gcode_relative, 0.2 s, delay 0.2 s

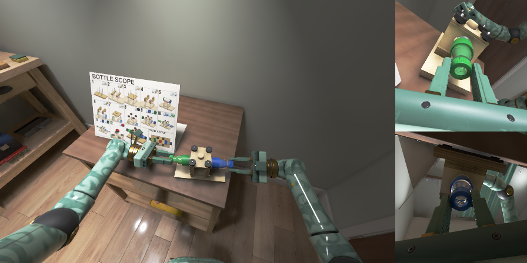R 456 -112 826, 10 99 -9, -90 5 -44, 31. L 471 129 827, -8 -99 -10, -94 5 33, 30. Base. Head 3 48. Camera 160 4 1334, 67 3 -74, 5 -100 0

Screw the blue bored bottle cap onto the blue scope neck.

T1 G91 G1 X-0.3 Y-0.4 Z-0.2 A0.6 B13.5 C-0.1 S29.7
T2 G91 G1 X-0.8 Y-0.4 Z-0.1 A-0.3 B-12.0 C0.0 S29.2
